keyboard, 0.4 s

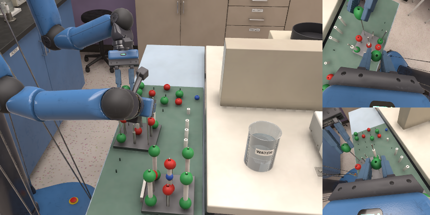R -52 542 793, 25 57 78, 95 0 -30, 30. L -124 542 897, 4 82 -57, -100 0 -8, 30. Base. Camera 714, -1 57 82, 100 2 0

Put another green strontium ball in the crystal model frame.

R> f26 x9 L> f26 w1 x8
